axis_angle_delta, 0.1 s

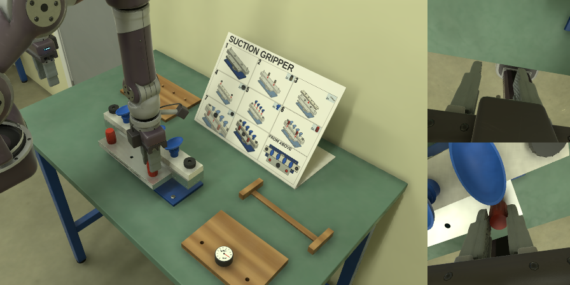R 386 -152 129, 0 0 -100, -20 -98 0, 24. L 349 253 212, 0 0 -100, 0 -100 0, 44. Base. Camera -35 -786 838, 54 53 -65, 70 -71 0

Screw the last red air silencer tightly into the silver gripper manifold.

right position: 0.0 0.0 0.0; rotation: 0.88 -0.47 0.02 0.2; gripper: 1.9
left position: 0.0 0.0 0.0
base: 0.0 0.0 0.0
